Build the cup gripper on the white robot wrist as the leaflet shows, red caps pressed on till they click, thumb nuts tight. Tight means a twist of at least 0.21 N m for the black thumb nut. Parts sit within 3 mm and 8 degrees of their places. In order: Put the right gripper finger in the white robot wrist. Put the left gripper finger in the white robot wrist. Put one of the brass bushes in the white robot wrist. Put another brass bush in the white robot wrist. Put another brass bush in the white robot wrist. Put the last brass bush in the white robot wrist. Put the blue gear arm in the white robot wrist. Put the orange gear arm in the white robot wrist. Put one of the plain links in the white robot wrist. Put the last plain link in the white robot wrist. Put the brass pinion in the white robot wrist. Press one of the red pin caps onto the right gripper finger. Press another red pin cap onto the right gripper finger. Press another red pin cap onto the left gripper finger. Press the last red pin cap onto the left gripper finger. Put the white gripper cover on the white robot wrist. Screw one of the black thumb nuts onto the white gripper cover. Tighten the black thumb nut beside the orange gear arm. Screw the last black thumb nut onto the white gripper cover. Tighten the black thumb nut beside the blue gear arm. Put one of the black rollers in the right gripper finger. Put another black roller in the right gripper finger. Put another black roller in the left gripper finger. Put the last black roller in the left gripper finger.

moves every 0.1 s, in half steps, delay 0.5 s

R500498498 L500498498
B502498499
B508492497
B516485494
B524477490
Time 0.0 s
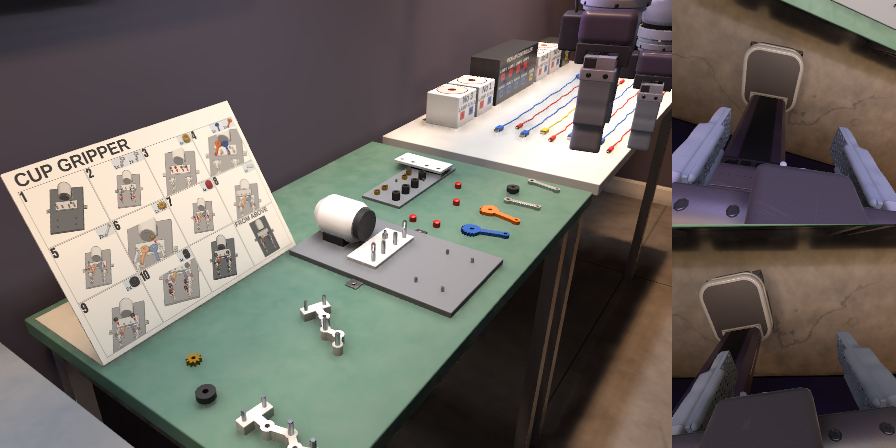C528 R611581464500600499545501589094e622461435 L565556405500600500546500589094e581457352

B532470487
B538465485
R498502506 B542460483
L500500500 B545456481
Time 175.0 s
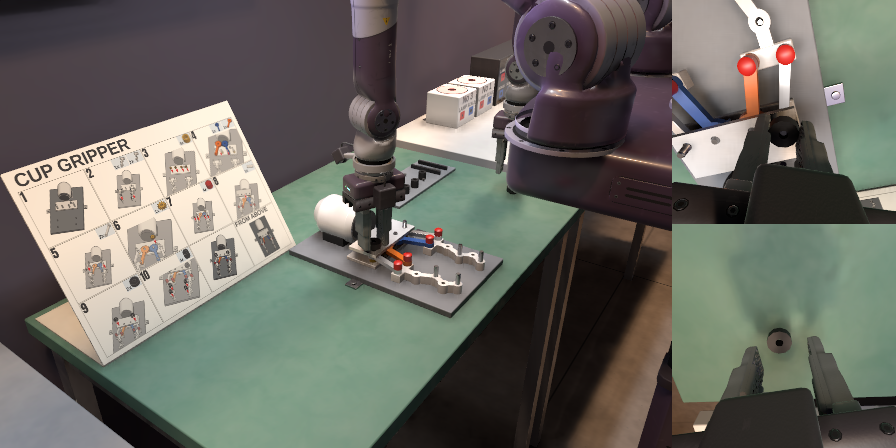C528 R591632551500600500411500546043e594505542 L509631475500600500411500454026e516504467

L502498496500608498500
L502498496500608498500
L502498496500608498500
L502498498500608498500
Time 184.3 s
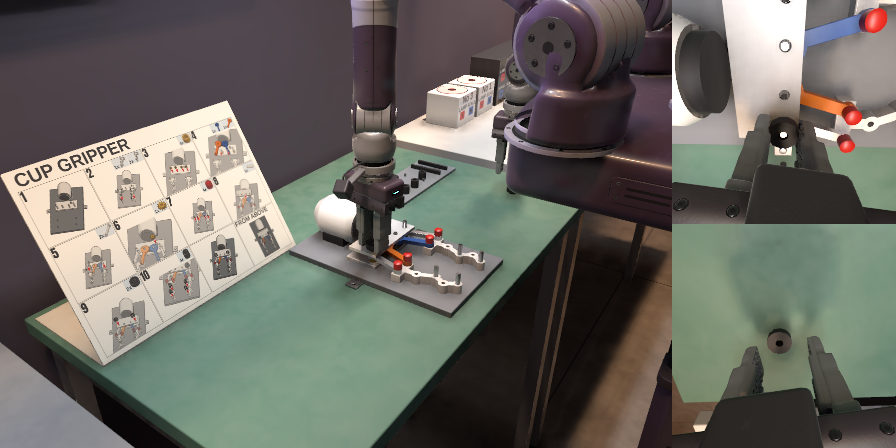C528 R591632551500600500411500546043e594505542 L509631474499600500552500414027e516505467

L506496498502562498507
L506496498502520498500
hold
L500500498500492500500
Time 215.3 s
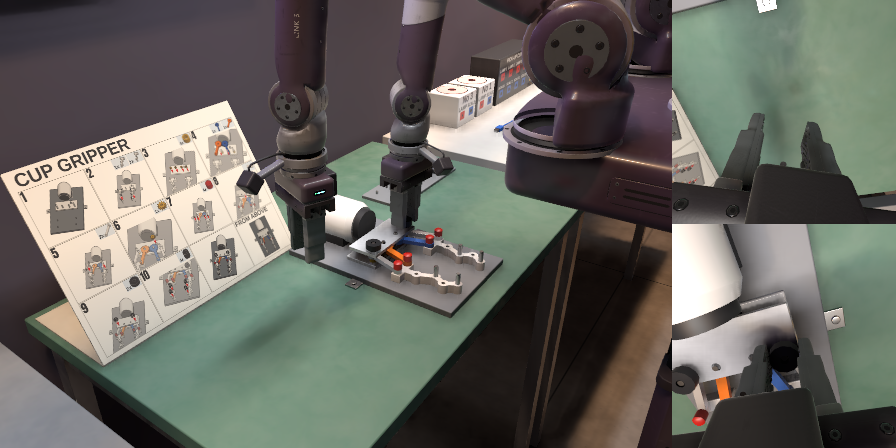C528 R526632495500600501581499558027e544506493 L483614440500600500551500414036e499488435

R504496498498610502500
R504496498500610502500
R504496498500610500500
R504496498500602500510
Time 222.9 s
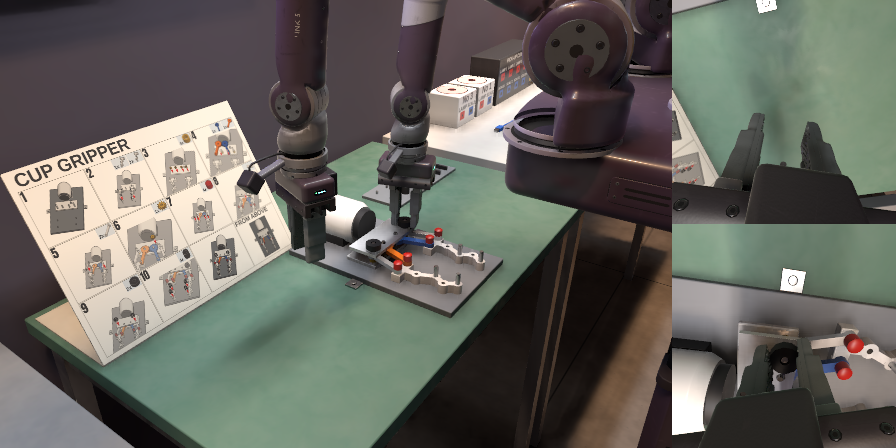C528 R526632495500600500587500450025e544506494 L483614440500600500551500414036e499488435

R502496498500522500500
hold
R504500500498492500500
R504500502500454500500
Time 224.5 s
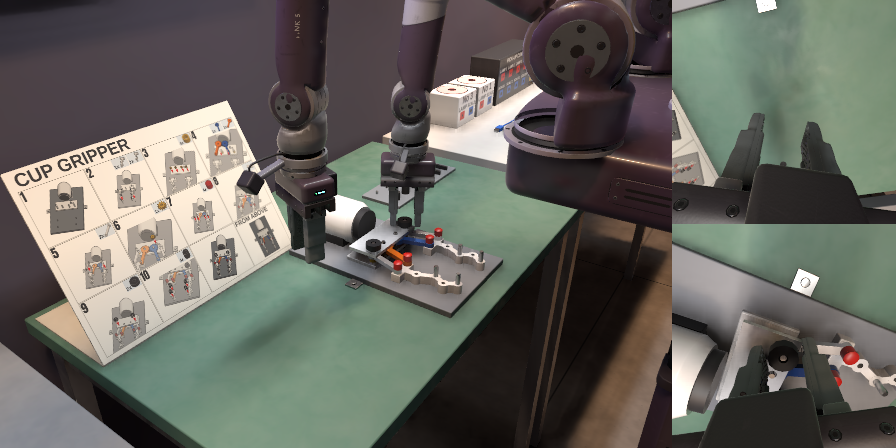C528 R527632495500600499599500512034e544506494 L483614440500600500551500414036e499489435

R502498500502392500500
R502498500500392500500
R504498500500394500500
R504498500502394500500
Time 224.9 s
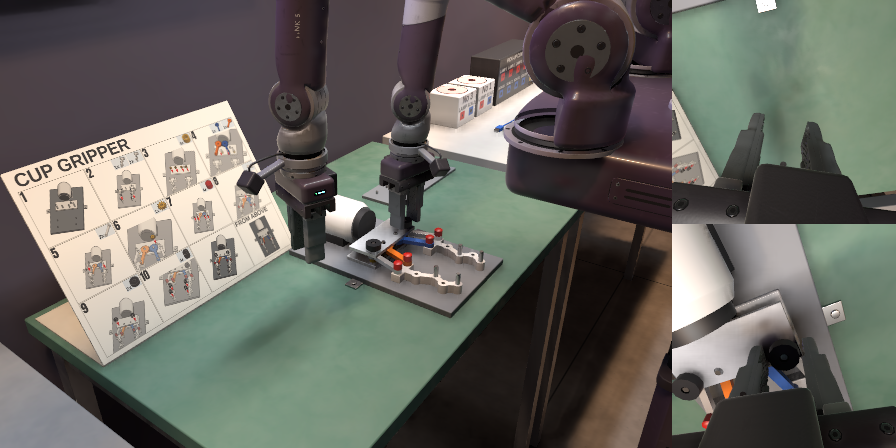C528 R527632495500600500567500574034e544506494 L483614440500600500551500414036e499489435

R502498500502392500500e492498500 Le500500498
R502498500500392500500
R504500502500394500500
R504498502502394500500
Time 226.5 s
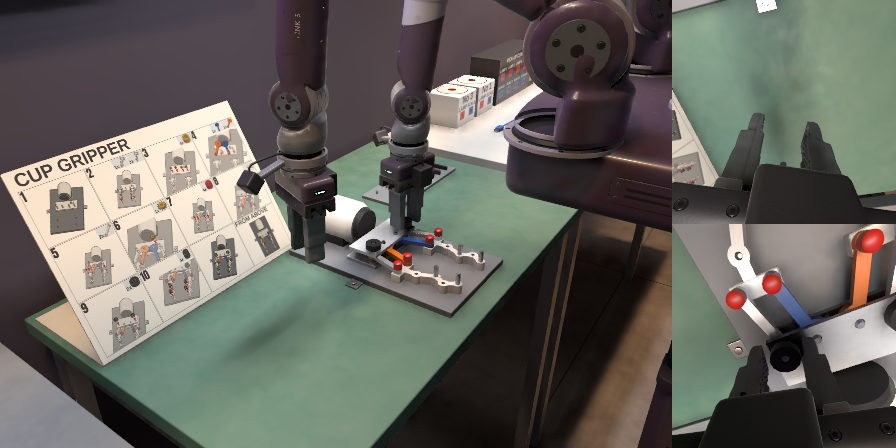C528 R527632495500600501426501433034e544506493 L483614440500600500551500414036e499489435

hold
hold
R502498502500546502500
R502498502500592502500
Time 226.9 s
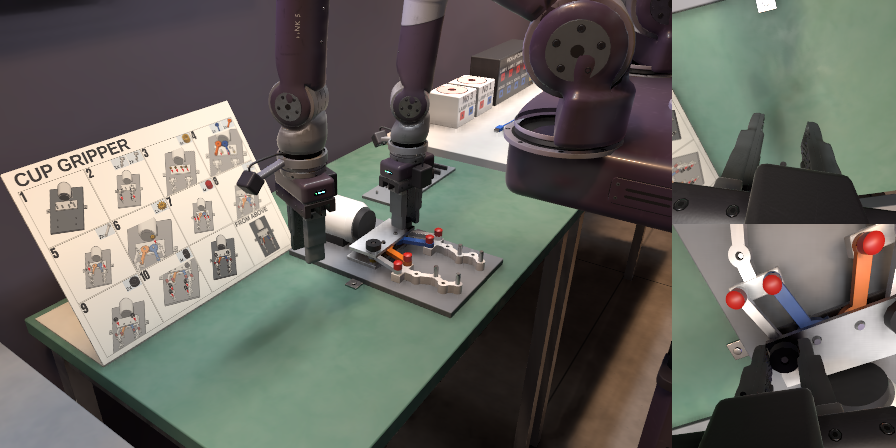C528 R527632495501600500426500433027e543506493 L483614440500600500551500414036e499489435

R502498502500608500500
R504498502500608500500
R504498502500608500500
R504498502500608500500
R504498502500608500500
R506496502500608502500
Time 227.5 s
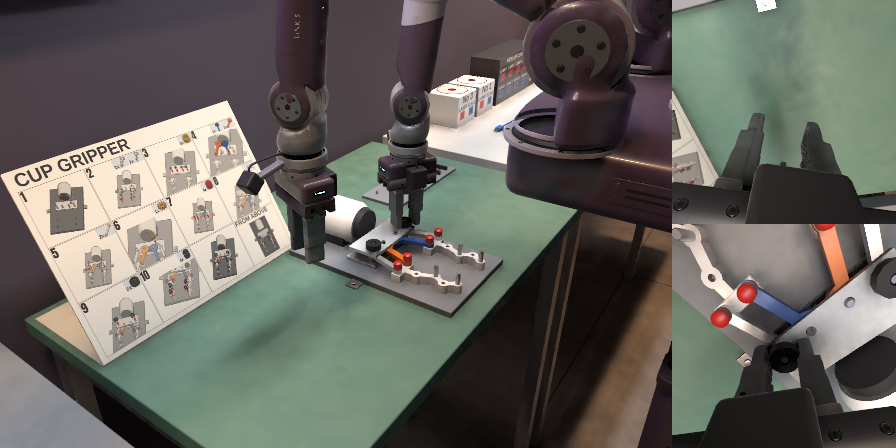C528 R526632495500600500402500481027e543507493 L483614439500600500551500414036e499489435

R506496502500608502500
R506496500498608500500
R506496500498608500500
R506496500498608500500
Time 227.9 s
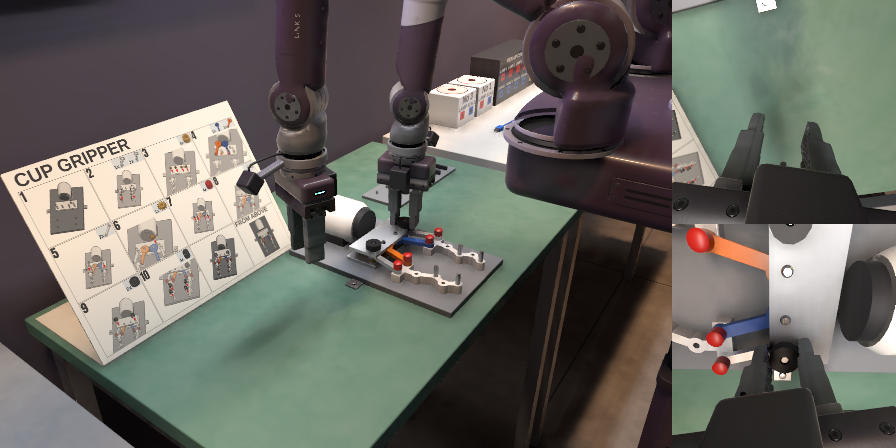C528 R526632495501600500419500559027e544507493 L483614440500600500551500414036e499489435

R506496500498608500500
R506496498498608500500
R506496498498608500500
R506496498498608500500
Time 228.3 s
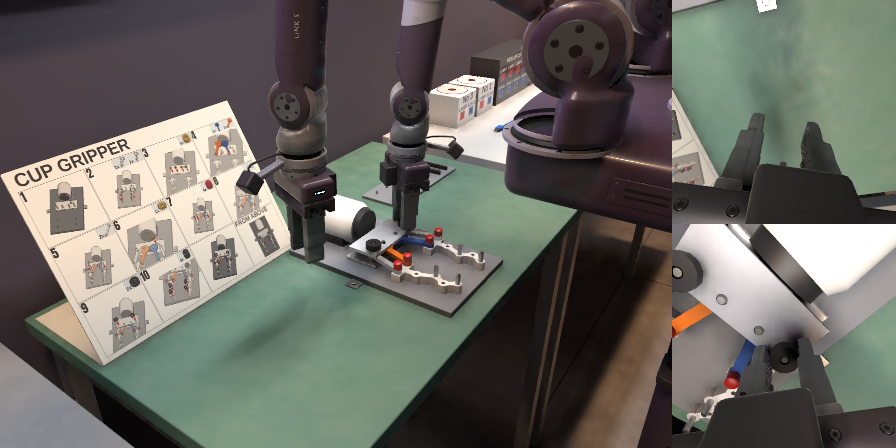C528 R526632495500600500488500599027e544507493 L483614440500600500551500414036e499489435

R506496498498610500500
R506496496498610502500
R504496498498610502500
R504496500498602500500
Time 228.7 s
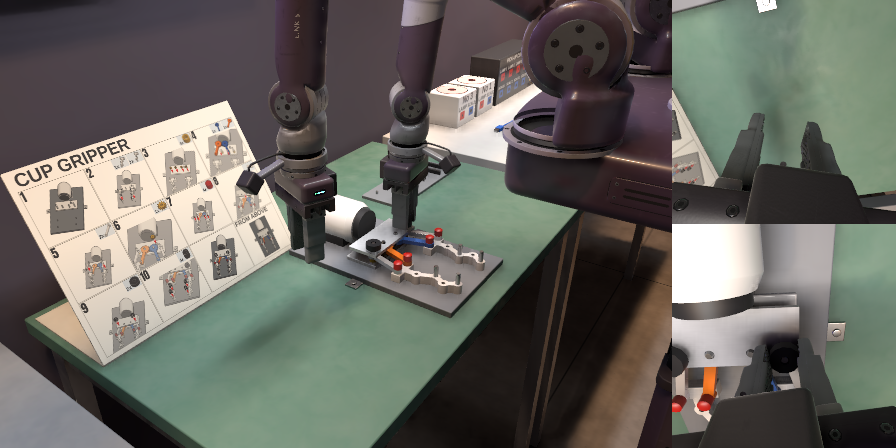C528 R526632495500600501564499577027e544507493 L483614440500600500551500414036e499489435

R504496500498564500500
hold
hold
hold
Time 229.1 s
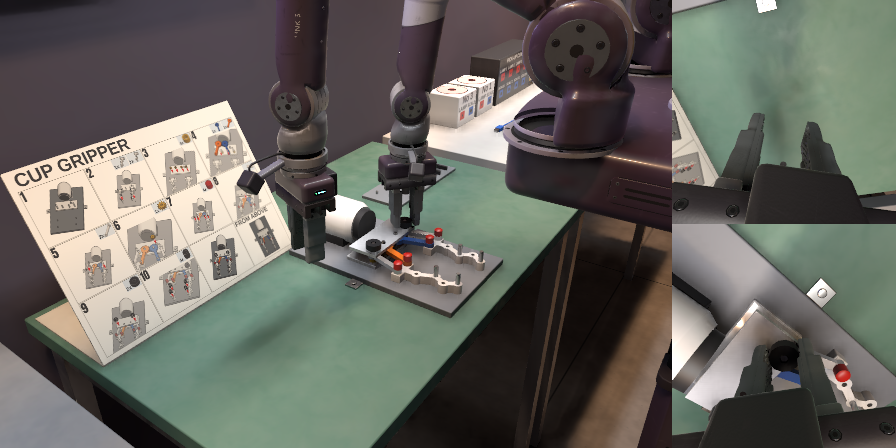C528 R526632495500600500600500505026e544507493 L483614440500600500551500414036e499489435

R504498502500536500500
R504498502500564500500
R504498500500548500500
R504498500500520500500
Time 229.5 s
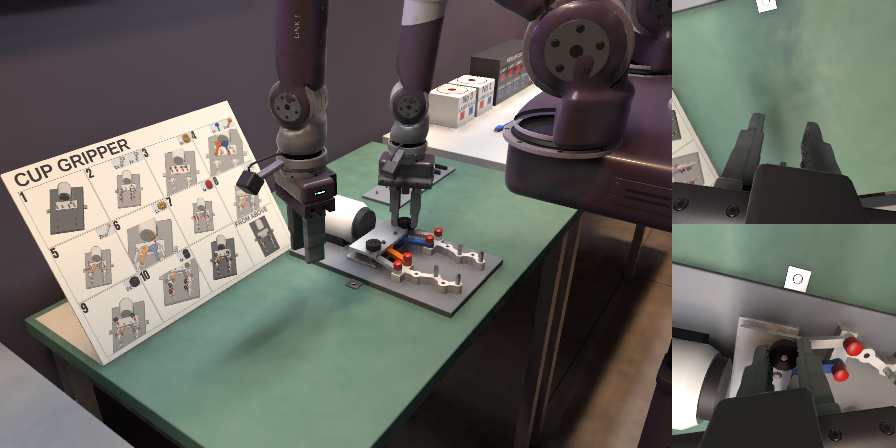C528 R526632495500600500597500478025e544507493 L483614440500600500551500414036e499489435

hold
hold
R504498500500504500510
hold
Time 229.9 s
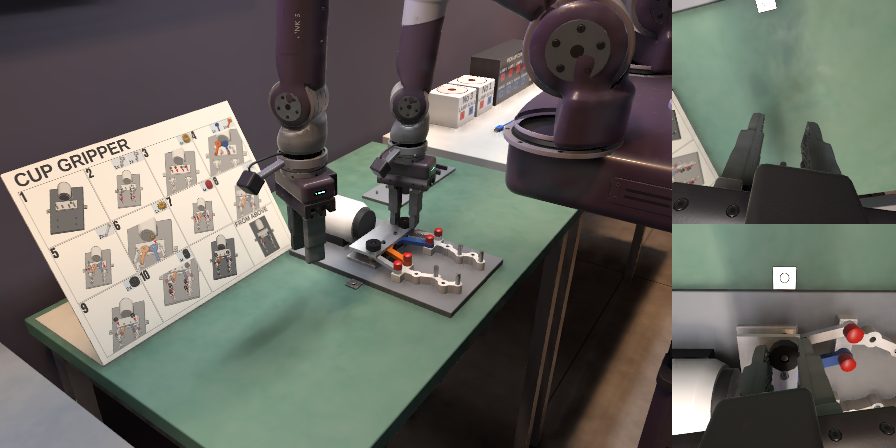C528 R526632495500600500587500451026e544507494 L483614440500600500551500414036e499489435

hold
hold
R502498500
hold
hold
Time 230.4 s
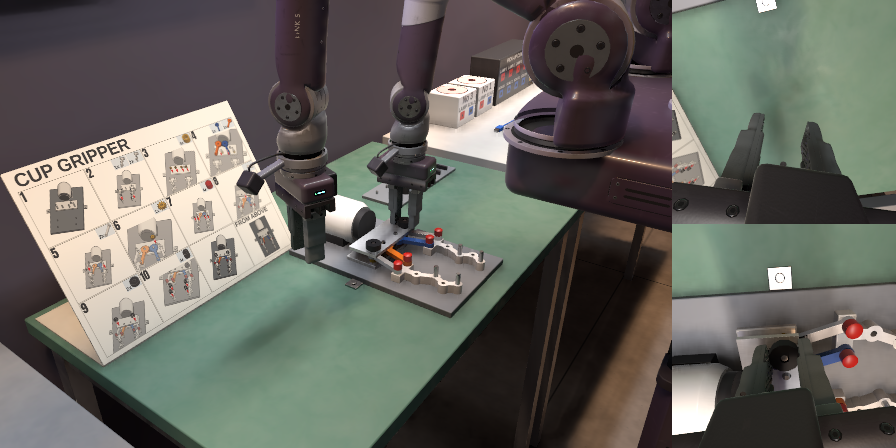C528 R526632495500600500586499449036e544507493 L483614440500600500551500414036e499489435

R504478500
R504458504500498502500
R503452522500492502500
R502460546500484500494
R501478572502476498500
R500496592502470498500
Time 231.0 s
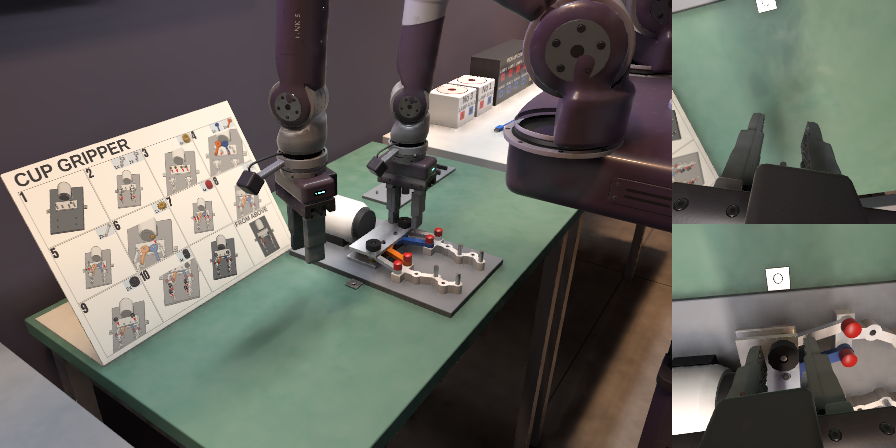C528 R527632495501600500586499449036e545505493 L483614440500600500551500414036e499489435

R499504600500468500500
R501506602500466500500
R501506602502466500500
R501504600502466500500
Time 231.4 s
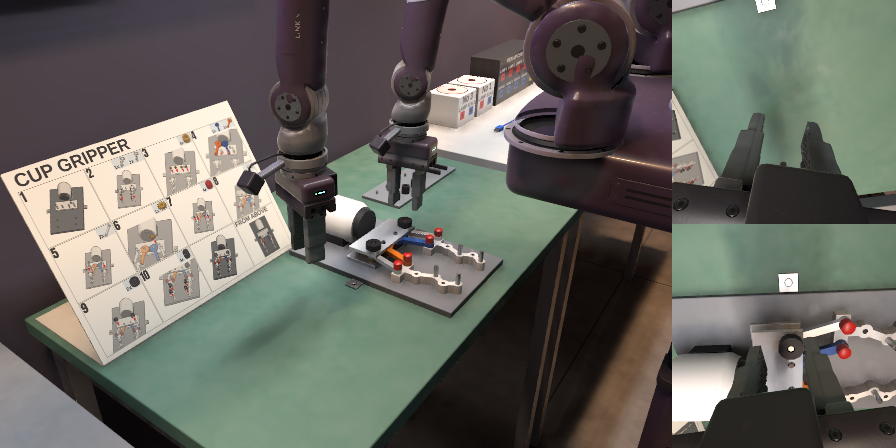C528 R526623502500600500590500456030e548498500 L483614439500600500551500414036e499489435

R501506596502468500500
R502512588502470500500
R501522562502480500500
R500530532502490500500
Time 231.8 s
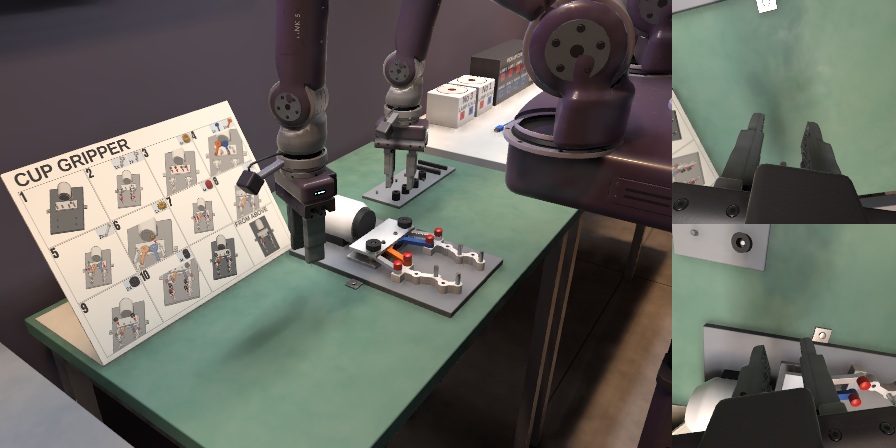C528 R526624523500600499598500480030e551502516 L483614440500600500551500414036e499489435

R501520512
hold
hold
hold
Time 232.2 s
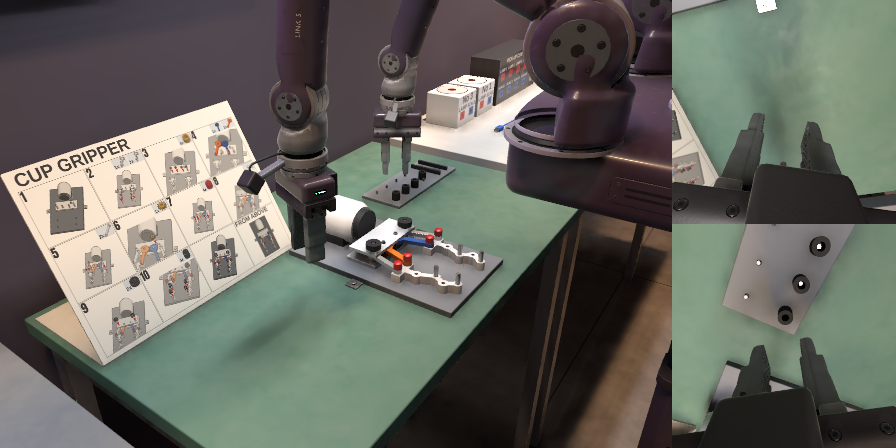C528 R525626543500600499600500503030e554508527 L483614440500600500551500414036e499489435

R506512490
R509526482
R509536484
R506542490
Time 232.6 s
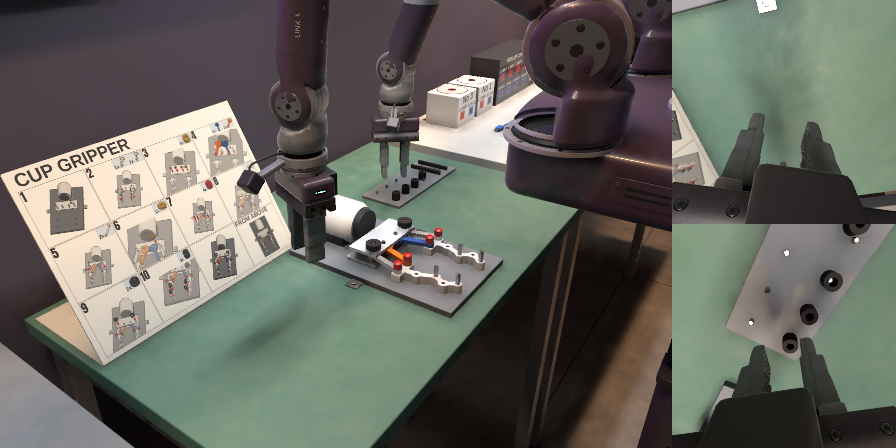C528 R525629546500600500600500505030e554510528 L483614440500600500551500414036e499489435

R504536494
R504526496
R504514500
R502504500
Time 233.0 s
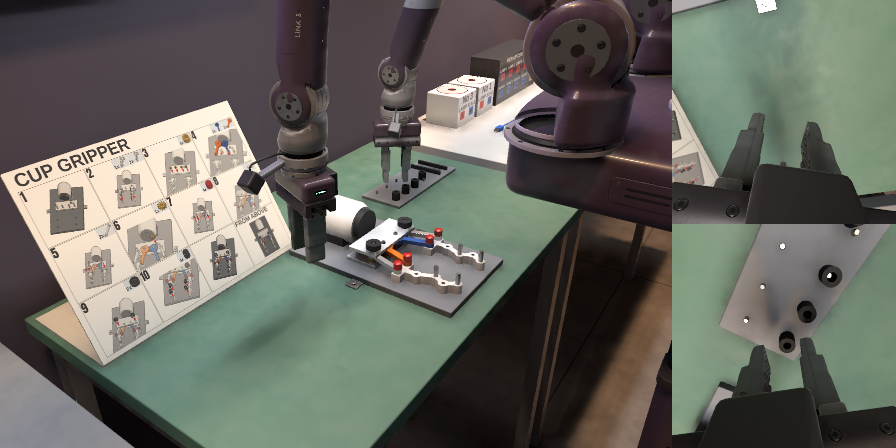C528 R526633543500600500600500505030e552514527 L483614440500600500551500414036e499489435

hold
R502498498500498500470
hold
R502498500
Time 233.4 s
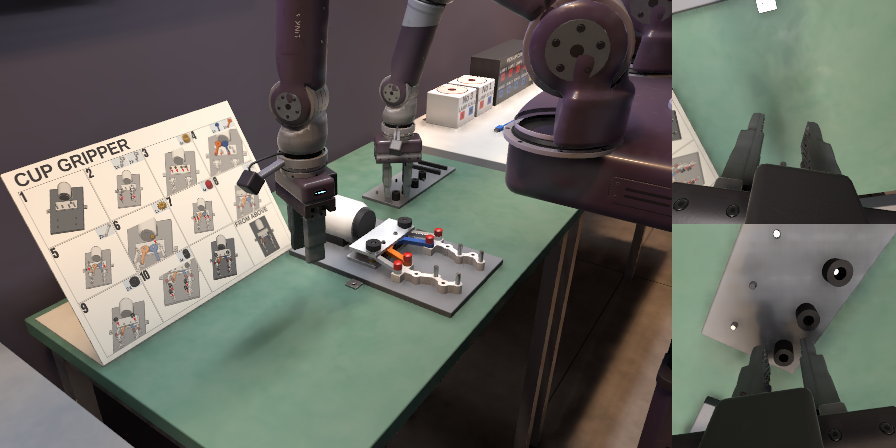C528 R527640542501600500600500505030e551519528 L483614440500600500551500414036e499489435

hold
hold
hold
R502476500
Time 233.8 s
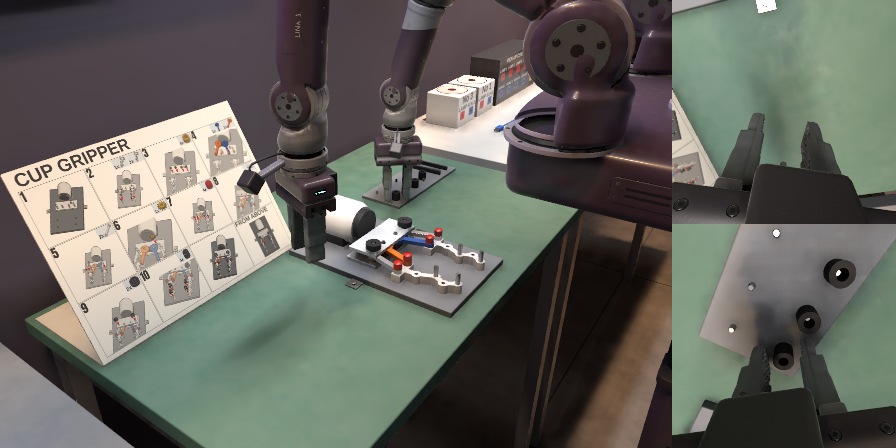C528 R527641542500600500600500506017e551519528 L483614440500600500551500414036e499489435

R504456496
R509452478500494500500
R516458459500486500500
R523470435500476500500
R530480415500468500500
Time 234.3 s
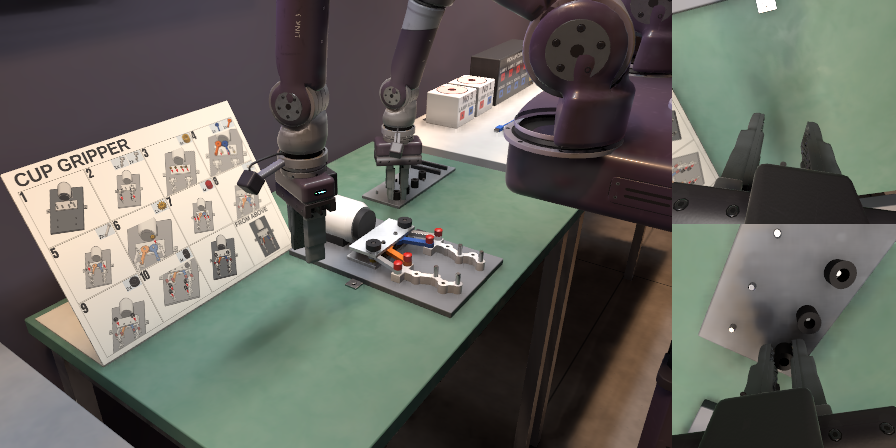C528 R527639542500600500600500506016e551518528 L483614440500600500551500414036e499489435

R533484403500464500500
R535486402498464498500
R535486400498464498500
R535486402498464500500
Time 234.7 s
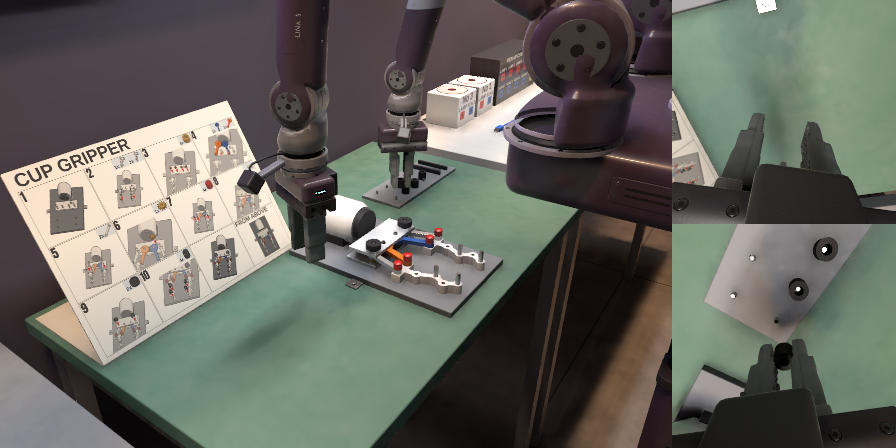C528 R530631534500600500599500516016e552507522 L483614440500600500551500414036e499489435

R537486402500464500500e485482427 Le502500500
R535486402500464498500e490486419
R533486399500462498500e498486414
R533488401498464500500e504488412
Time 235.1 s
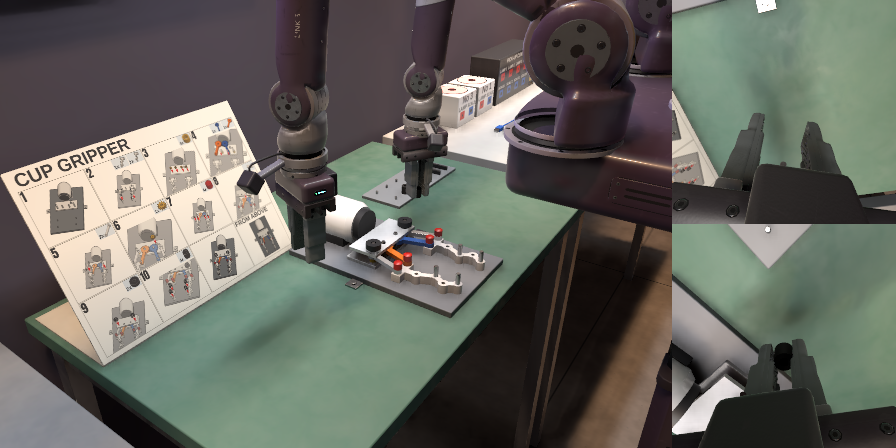C528 R536627513500600500591500542016e550501508 L483614440500600500551500414036e499489435

R530496411498468500500
R528508427498472500500
R518524455498482500500
R509534478498492500500
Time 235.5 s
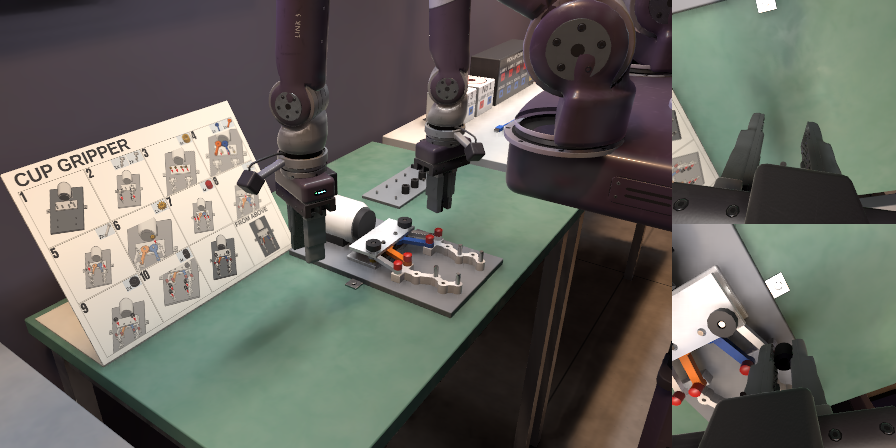C528 R544625491500600501575499566016e548497490 L483614440500600500551500414036e499489435

R504524494
hold
hold
hold
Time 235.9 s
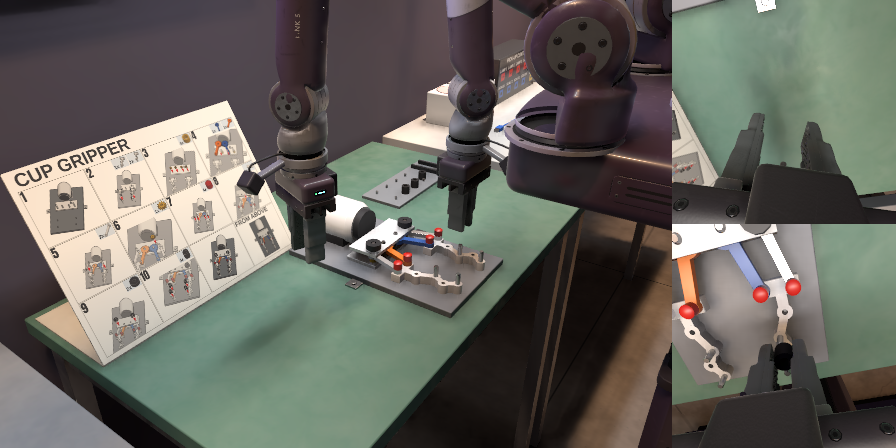C528 R549626476500600501561499579016e549499475 L483614439500600500551500414036e499489435

R502504498
R500508500
R502508500
R502506500
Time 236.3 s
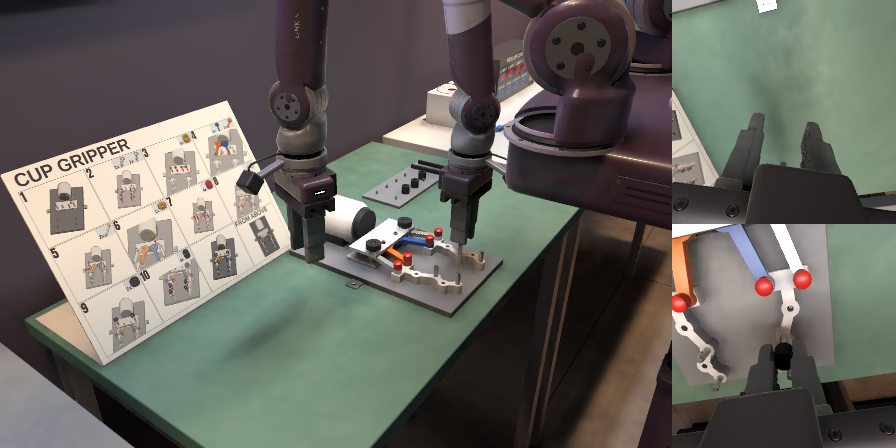C528 R549629475500600500560500580016e548502475 L483614440500600500551500414036e499489435

R502506500
R504504500
R504504500
hold
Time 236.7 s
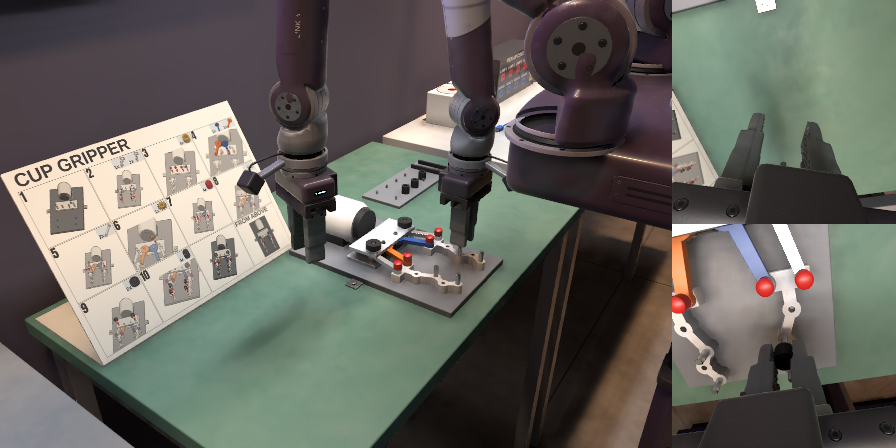C528 R549631475500600500560500580016e547504474 L483614440500600500551500414036e499489435

hold
hold
R502506500
R502510500
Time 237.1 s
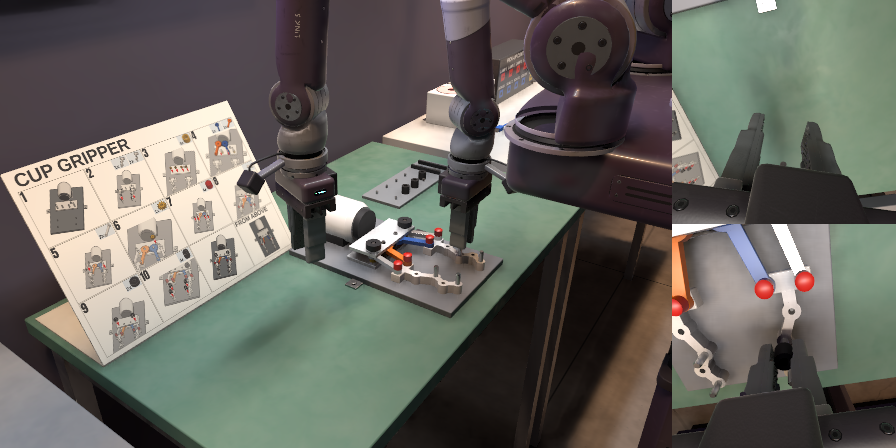C528 R549632475500600500560500580016e547505474 L483614440500600500551500414036e499489435

R502512500
R502512500
R502512500
R504508500500500500511
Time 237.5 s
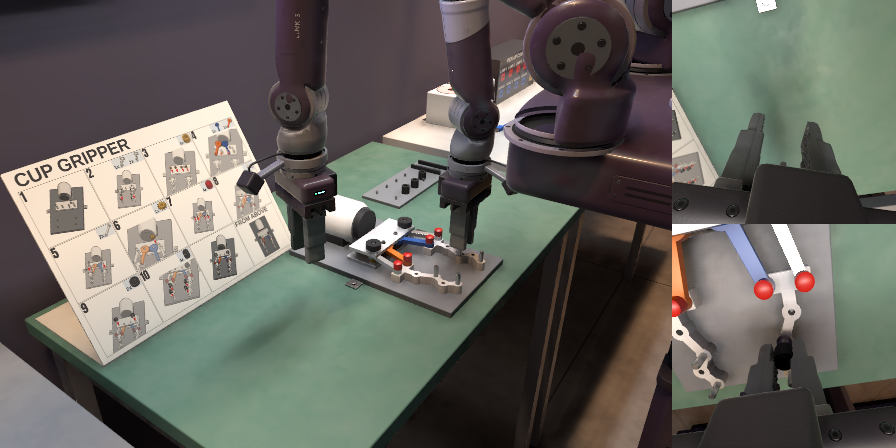C528 R549633475500600500560500580016e547505474 L483614440500600500551500414036e499489435

R504504500
hold
R502498500
hold
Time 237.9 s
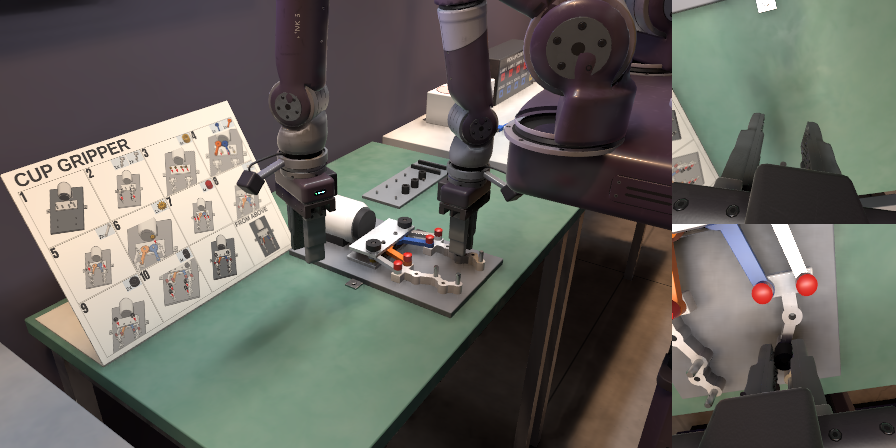C528 R549636475500600500560500580016e546508474 L483614440500600500551500414036e499489435

hold
R502478500
R502458502
R499446514
R497446530500500500503
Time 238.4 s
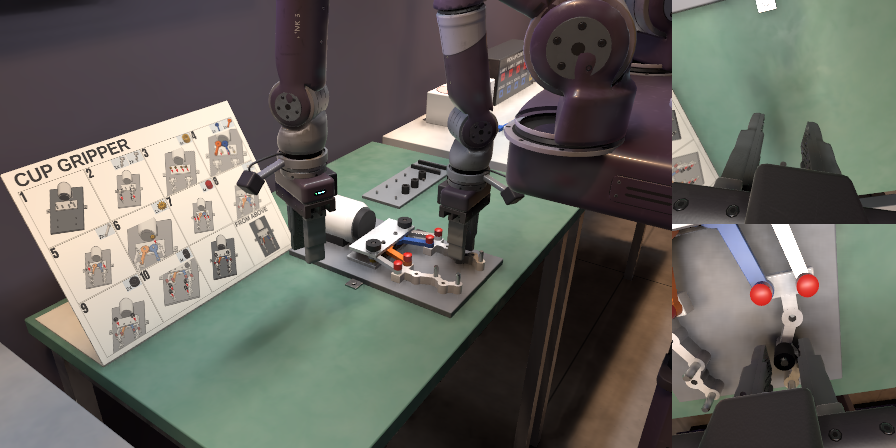C528 R549636475500600500560500580027e546509474 L483614440500600500551500414036e499489435

R489466556
R482488581
R477498595
R479498597
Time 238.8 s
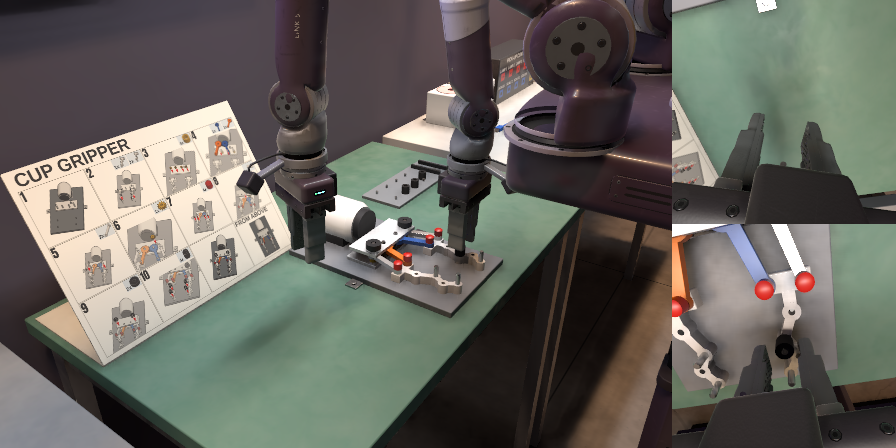C528 R549629476500600500560500580027e548501476 L483614440500600500551500414036e499489435

R479498597
R479500597
R475498599
R473496601
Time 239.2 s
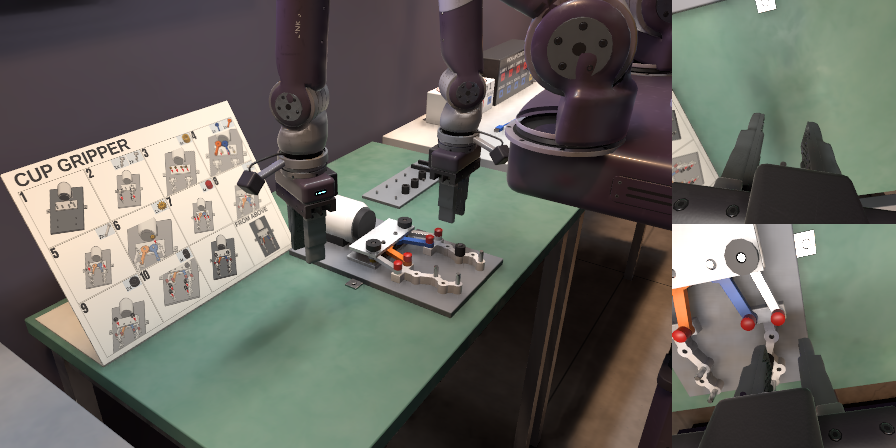C528 R545624492500600499560500580030e549497492 L483614440500600500551500414036e499489435

R473498601
R477500601
R479500599
R479498599
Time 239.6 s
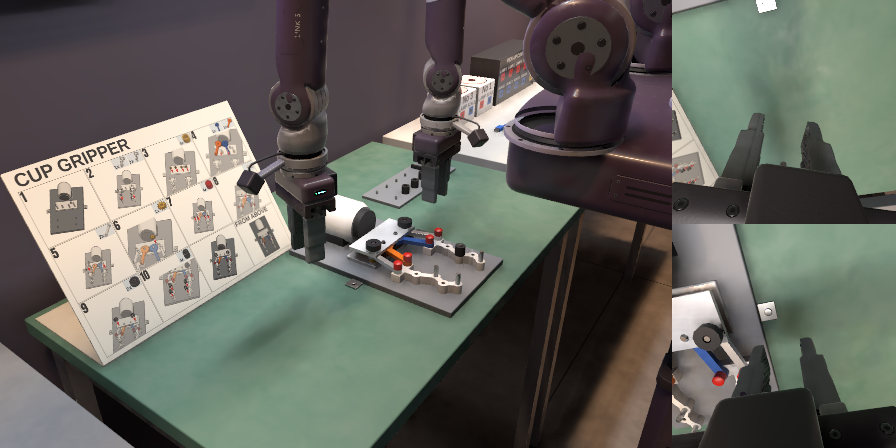C528 R540625512501600500560500580030e551498509 L483614440500600500551500414036e499489435

R482502593
R482508583
R487520557
R495528530
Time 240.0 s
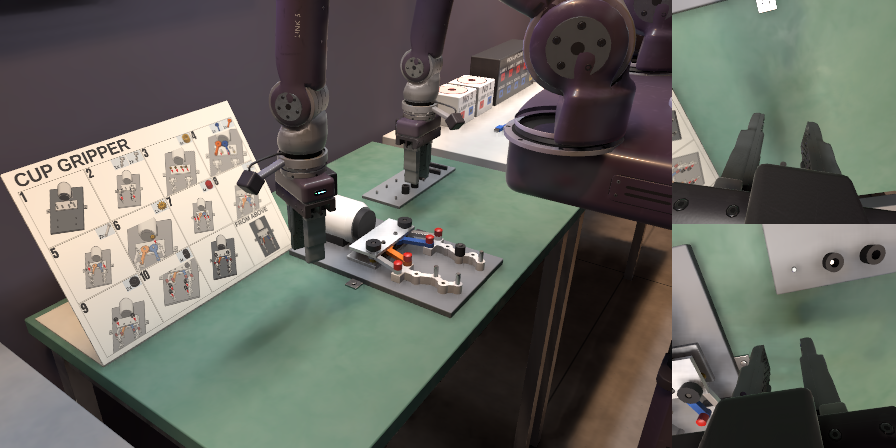C528 R534625534500600499560501580030e555501523 L483614440500600500551500414036e499489435

R500520510
hold
hold
R502498500
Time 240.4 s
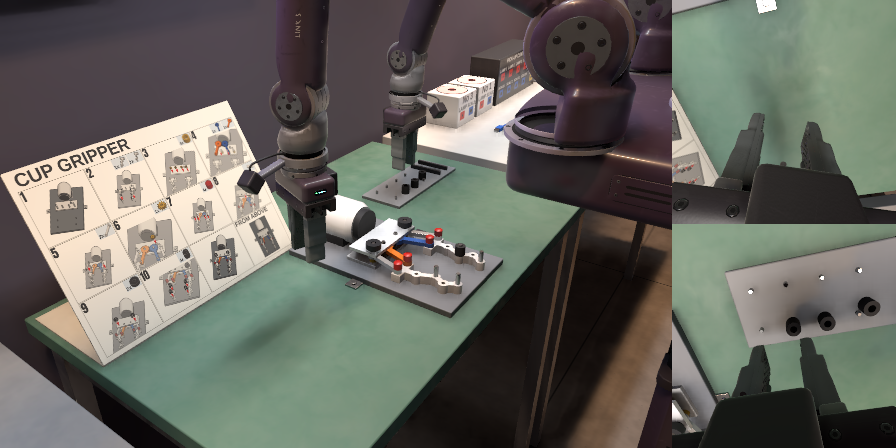C528 R530627551500600499560501580030e557507532 L483614440500600500551500414036e499489435

R502502500
R508512494
R517524489
R517534489
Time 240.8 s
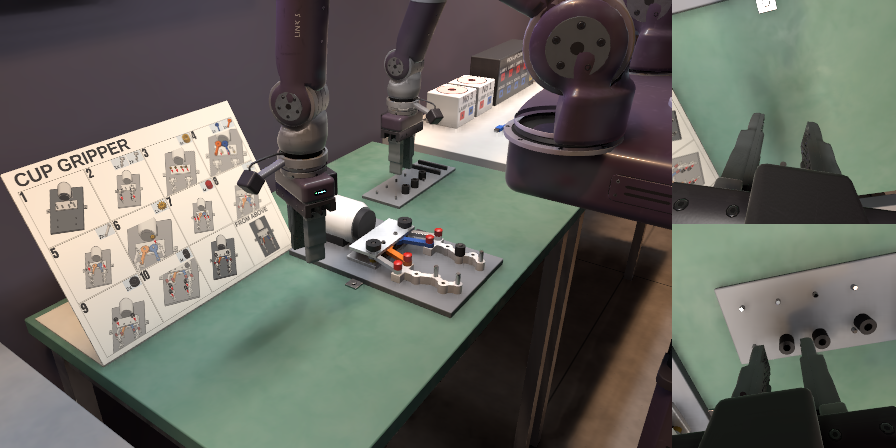C528 R530629552500600499560500580030e557510533 L483614440500600500551500414036e499488435

R512540493
R506536496
R502528498
R502514498
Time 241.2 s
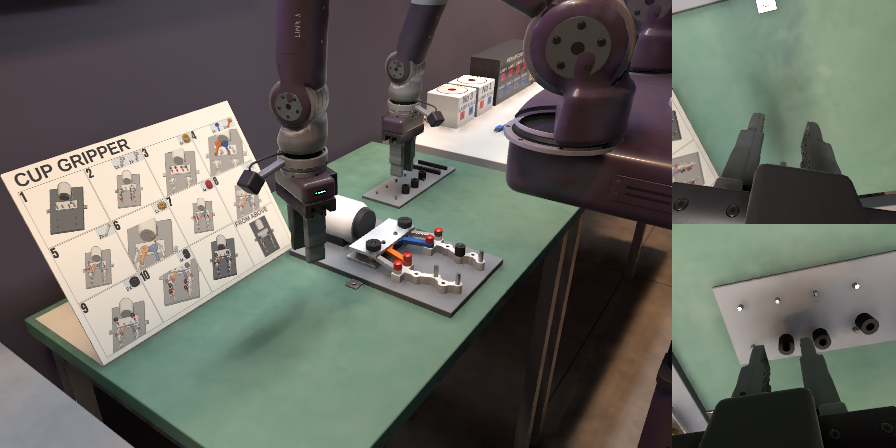C528 R531632551500600499560500580030e556512533 L483614440500600500551500414036e499489435

hold
hold
R502498500
R502498500502500500469
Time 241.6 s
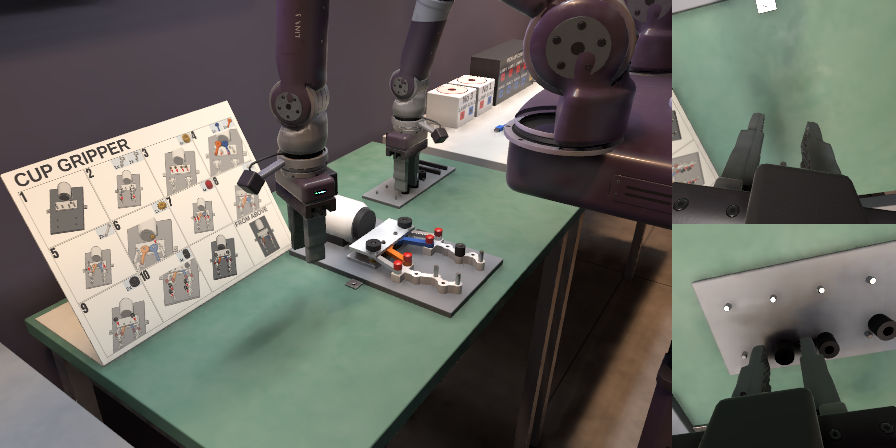C528 R532640550500600499560500580030e555519534 L483614440500600500551500414036e499489435

hold
hold
hold
hold
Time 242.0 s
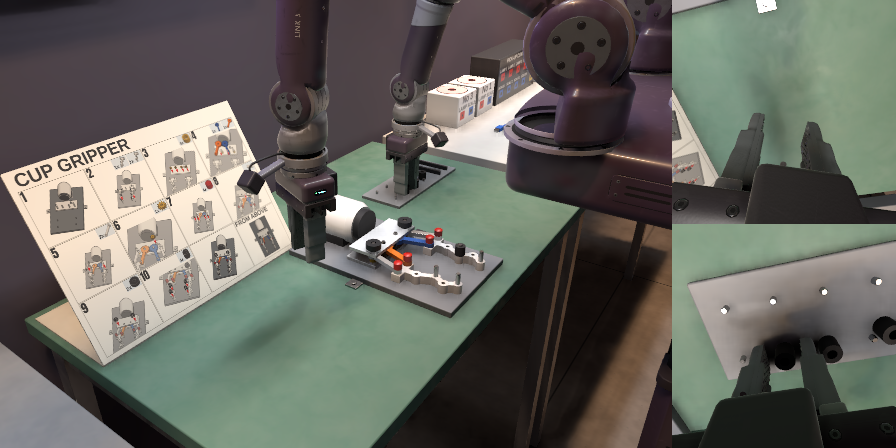C528 R533641550500600499560500580030e555519534 L483614440500600500551500414036e499489435

hold
R502476500
R502454496
R509448480
R514454459
R521468431
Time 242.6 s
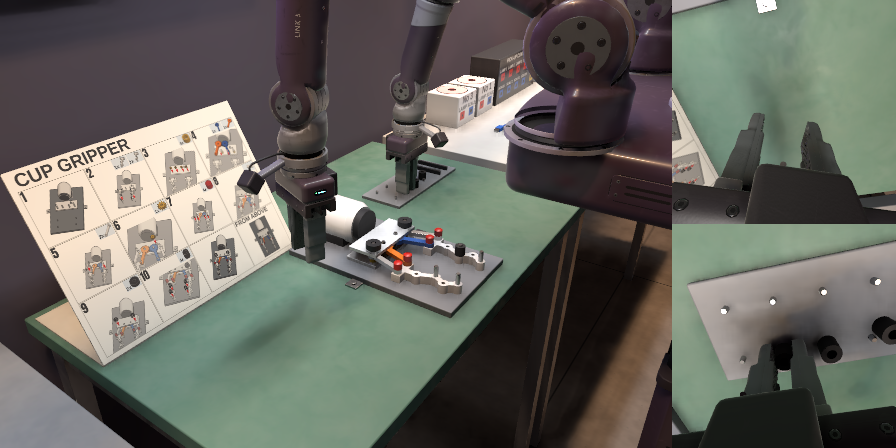C528 R533641550500600500560500580016e555519534 L483614440500600500551500414036e499489435

R528482411
R531488401
R533490397
R533490395
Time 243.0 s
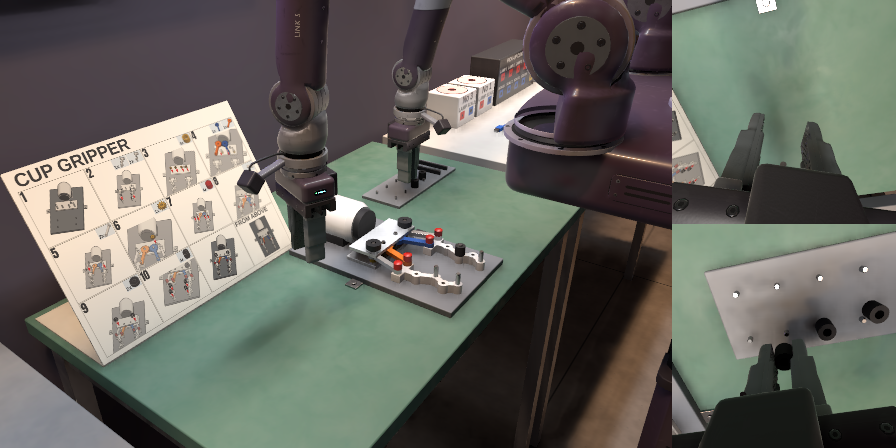C528 R534631546500600501560500580016e556509531 L483614440500600500551500414036e499489435

R533490395
R535492396498500500500
R535492396
R533490395
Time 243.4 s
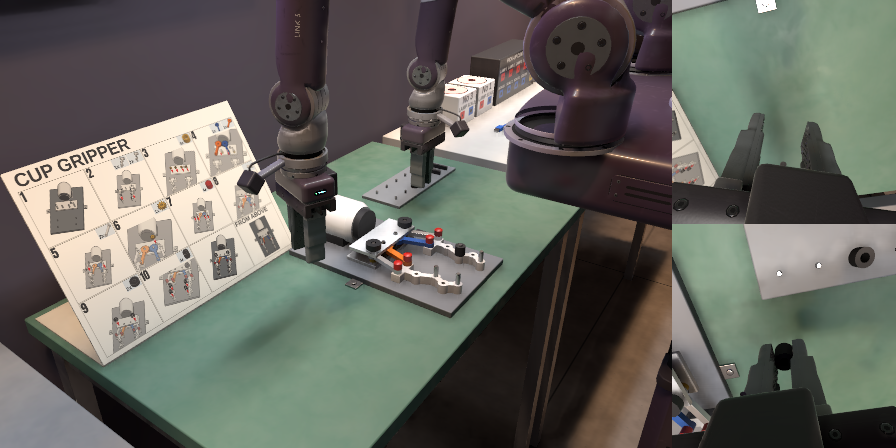C528 R540628526500600501560499580016e553502519 L483614440500600500551500414036e499489435

R533490397
R535490398
R533492397
R530498407
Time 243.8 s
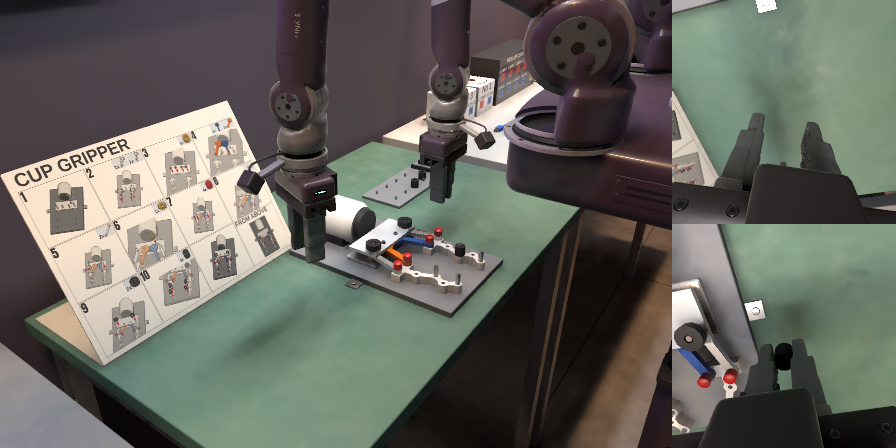C528 R547626503500600500560500580016e550498502 L483614440500600500551500414036e499489435

R526508421
R516524449
R509534476
R504524492
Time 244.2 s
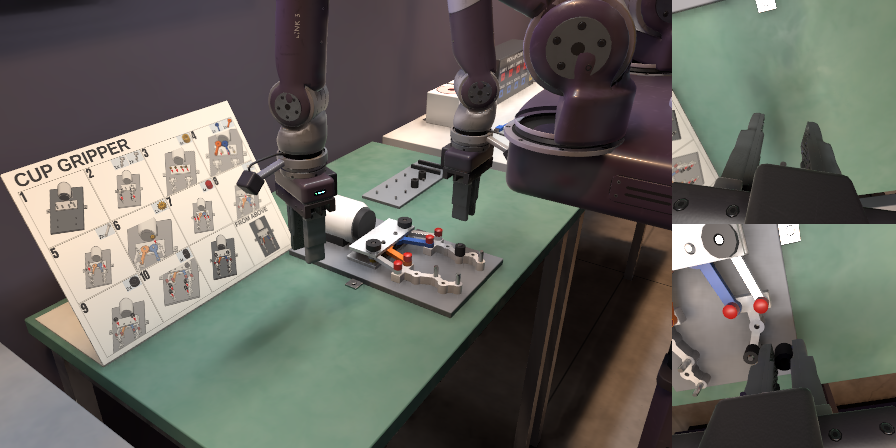C528 R553624481500600501560499580016e551496480 L483614440500600500551500414036e499489435

hold
hold
hold
R502504502
